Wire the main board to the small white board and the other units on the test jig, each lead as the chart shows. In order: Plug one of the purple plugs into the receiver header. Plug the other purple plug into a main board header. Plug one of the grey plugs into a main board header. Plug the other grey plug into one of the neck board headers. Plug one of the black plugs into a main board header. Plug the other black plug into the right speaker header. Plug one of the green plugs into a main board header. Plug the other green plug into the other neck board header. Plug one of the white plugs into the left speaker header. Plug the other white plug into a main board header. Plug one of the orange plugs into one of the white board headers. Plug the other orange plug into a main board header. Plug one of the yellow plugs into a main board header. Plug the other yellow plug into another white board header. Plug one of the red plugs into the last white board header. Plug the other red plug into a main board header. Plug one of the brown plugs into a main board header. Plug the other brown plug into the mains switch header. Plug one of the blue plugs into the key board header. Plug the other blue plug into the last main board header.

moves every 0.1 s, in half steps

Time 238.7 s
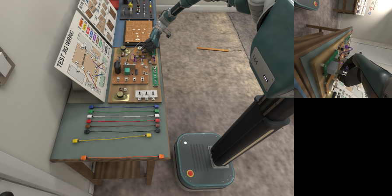C555 R498682467418554482521500402003t517535624i518560625m507545563r490543556l478542551e569591464

hold
R501498497498500501500
R502500499496502500500
R502500499495502499500
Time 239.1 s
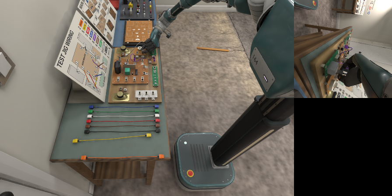C555 R498682467417553482520497402003t517535624i518560625m507545563r490543556l478542551e569592464

R502502499495502499500t505524489
R502502499495502499500
R503502498495502499500
R502504496495502499500
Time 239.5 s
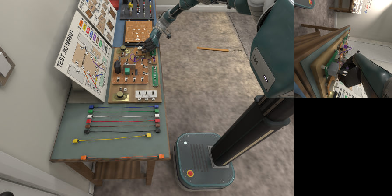C555 R498682467418553480519493402002t517535624i518560625m507545563r490543556l478542551e568594463

R502504496495502499500
R502504496496502498500
R503506498496502498500
R503506498
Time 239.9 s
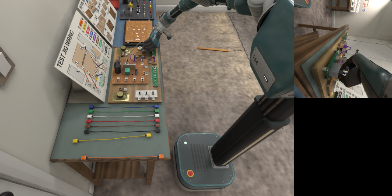C555 R498683467418553479518489402002t516535623i518560625m507545563r490543556l478542551e567596462

R502506496497500499500
R502506496497500499500t508523491i502477490
R502508496497502499500
R502508496496502498500
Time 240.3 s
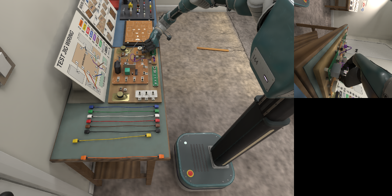C555 R498683467418553479517487402003t516535624i516560625m507545563r490543556l478542551e567598461

R502508496496502498500t508524490i504479491
R502508496
R502510496497500499500
hold
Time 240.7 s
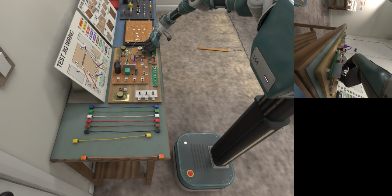C555 R498684468418552478516485403002t516535624i516560625m507545563r490543556l478542551e566600460

hold
hold
hold
hold
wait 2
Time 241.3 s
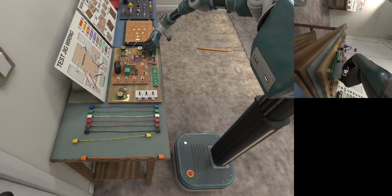C555 R498684468418552478516484403002t516535624i516560625m507545563r490543556l478542551e566601460

R501504495503500498500
R501502495506498499500
R501500495509498499500
R501500495510498501500
